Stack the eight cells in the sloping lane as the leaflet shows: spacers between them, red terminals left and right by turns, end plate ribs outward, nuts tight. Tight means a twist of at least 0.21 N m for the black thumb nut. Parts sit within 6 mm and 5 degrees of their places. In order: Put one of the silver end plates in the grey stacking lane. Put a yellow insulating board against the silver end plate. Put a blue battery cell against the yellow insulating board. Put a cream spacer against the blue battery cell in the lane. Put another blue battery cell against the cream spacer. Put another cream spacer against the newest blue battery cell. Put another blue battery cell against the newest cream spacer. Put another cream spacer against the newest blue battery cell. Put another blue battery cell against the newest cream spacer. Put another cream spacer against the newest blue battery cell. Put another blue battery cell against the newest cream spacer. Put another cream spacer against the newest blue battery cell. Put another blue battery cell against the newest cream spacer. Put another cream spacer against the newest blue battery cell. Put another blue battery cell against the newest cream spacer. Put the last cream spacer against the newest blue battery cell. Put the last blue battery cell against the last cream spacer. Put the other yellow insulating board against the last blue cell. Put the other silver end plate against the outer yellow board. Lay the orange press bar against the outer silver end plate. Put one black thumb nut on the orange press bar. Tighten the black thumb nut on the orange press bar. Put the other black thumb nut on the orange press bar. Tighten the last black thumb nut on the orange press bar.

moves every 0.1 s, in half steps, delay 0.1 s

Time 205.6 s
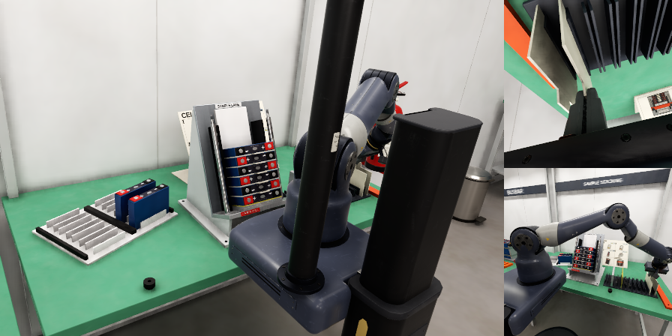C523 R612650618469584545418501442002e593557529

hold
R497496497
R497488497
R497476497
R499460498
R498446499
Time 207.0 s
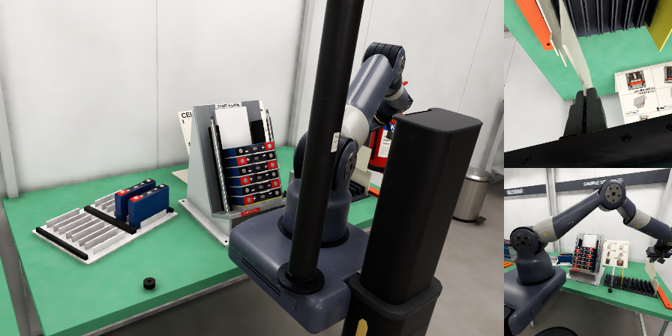C523 R609622614463578549428509431002e590539522

R463450448523472498500
R458450441525472499500
R452452435525470499500
R448454434523470498500
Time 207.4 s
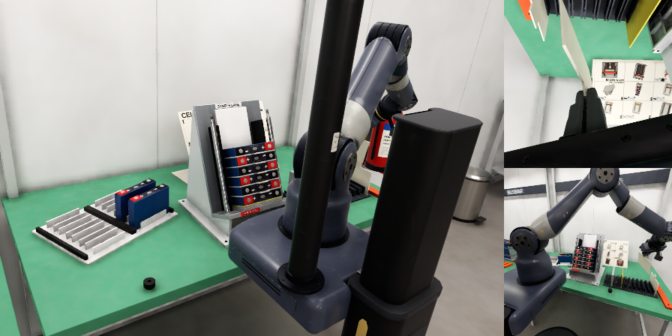C523 R601611603453569554444524421002e588526513

R446454431524470496500
R445454431526470497500
R445458429525472499500
R448462427523472498500
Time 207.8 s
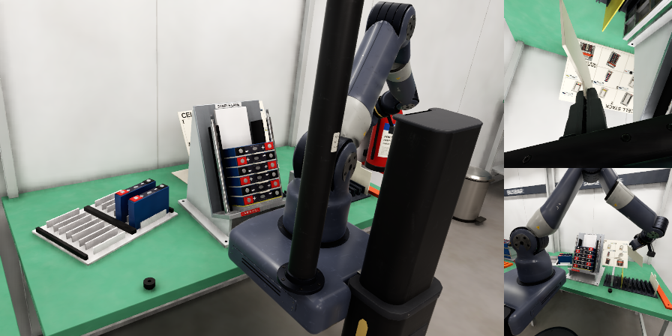C523 R589602588442560555462540417002e584515503

R444464424526470497500
R438464423526470497500
R434466424525472499500
R432470425525472499500
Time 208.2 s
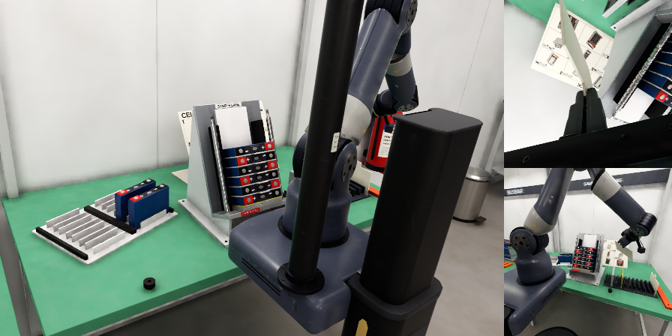C523 R577594572433551553480557420002e579506494

R428474430526472497500
R423478433526472497500
R420486436526472497500
R417492440528472497500
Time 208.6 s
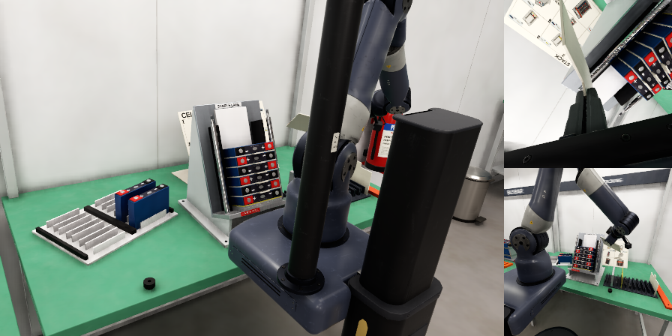C523 R561589557423543548497572431002e573500486

R416500444526474497500
R413508447524474494500
R409518448522476494500
R411524453520478495500
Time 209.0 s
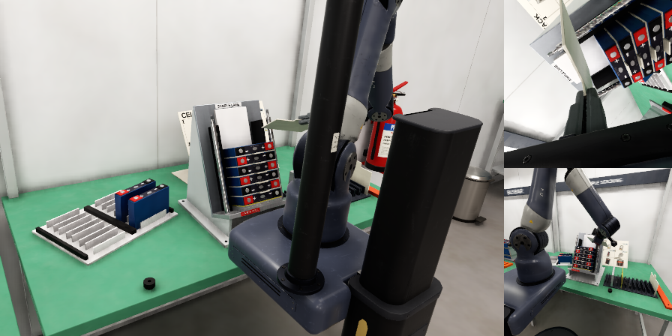C523 R543589545416537540511584447002e567497482

R412528457520478495500
R423528464516480494500
R442524471512484495500
R460518479507490496500
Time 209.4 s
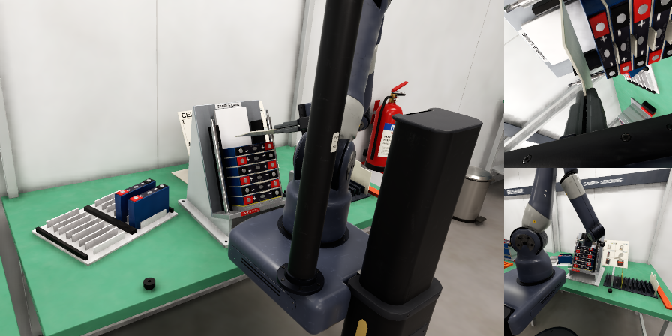C523 R525595536412536532522589461002e562497485

R482510489505496497500
hold
R500500500
hold
hold
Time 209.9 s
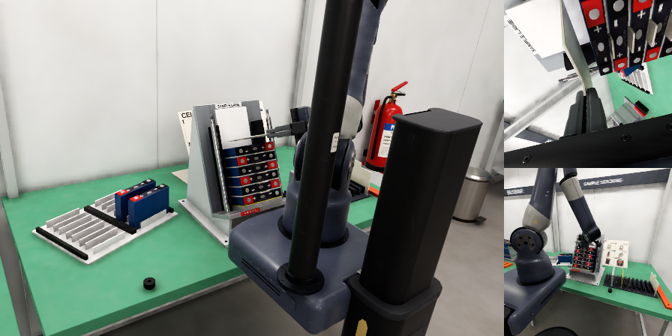C523 R521597534412536531525590464002e561498486

hold
R502500501
R503500503
R501500502
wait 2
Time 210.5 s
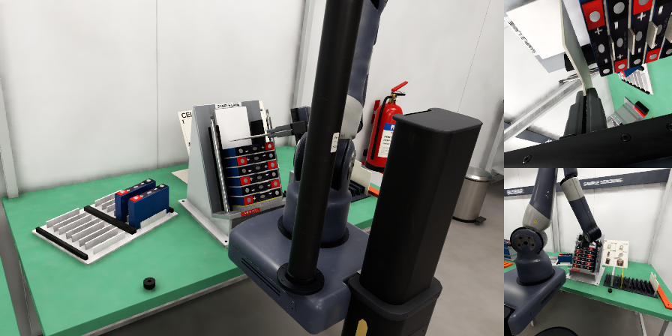C523 R522597534412536531524590464002e561498487

R497506503
R492514508
R487522515
R484526519
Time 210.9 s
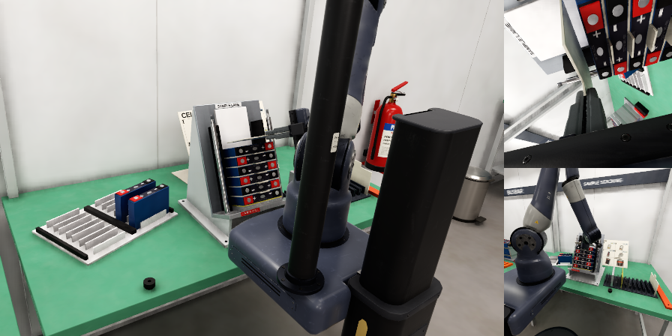C523 R520600536412536531524590464002e561499489

R484524520
R486520521
R486518521
R484516519
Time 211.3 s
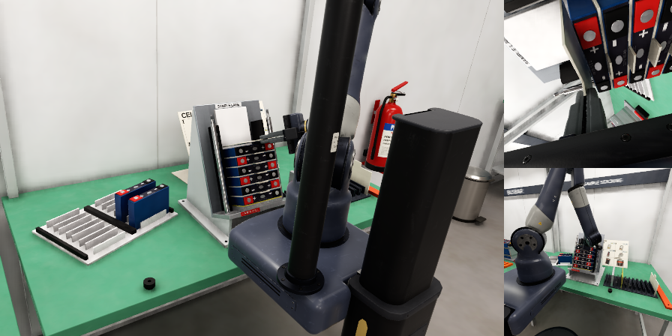C523 R517605540412536531525590464002e561503497

R487514517
R489512516
R490510512
R493506509
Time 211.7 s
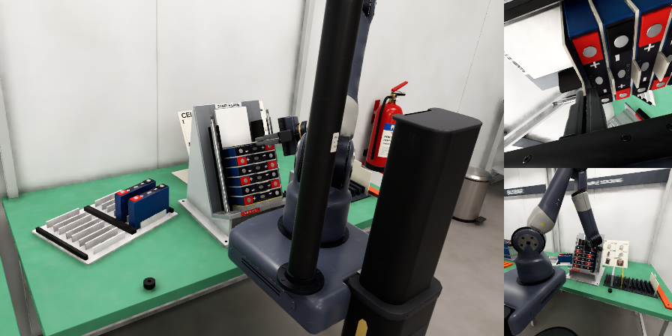C523 R514608544412536531524590464002e560506502

hold
hold
hold
hold
R501500498500500500514
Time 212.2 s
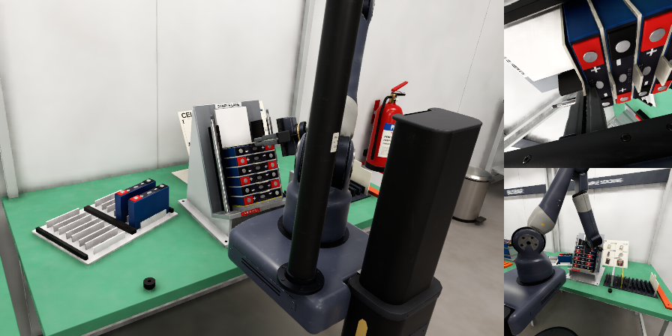C523 R514608545412536531525590464002e559506503

R500500500500500500508
hold
hold
R501498496
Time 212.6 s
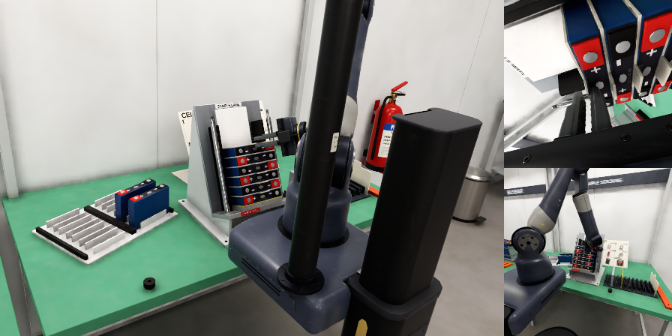C523 R514608545412536531525590464010e559506503

R507494490
R513490483
R517486476
R518486472
